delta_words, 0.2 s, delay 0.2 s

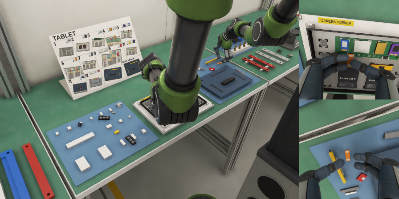R 421 699 1209, 0 100 -1, 42 -1 -91, 19, tips 0 -19 130, 12 17 130, -12 17 131. L 71 702 827, 0 100 0, 80 0 60, 3, tips 0 11 129, 12 -9 131, -12 -9 131. Base. Camera 722, 1 64 77, 100 -2 0

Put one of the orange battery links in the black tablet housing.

R down 21 tipaway 0 close 9t500506498i500496499m500495499 L left 9 up 16 near 3 ccw 2 open 5t500502499i500497500m500497500 B500500500
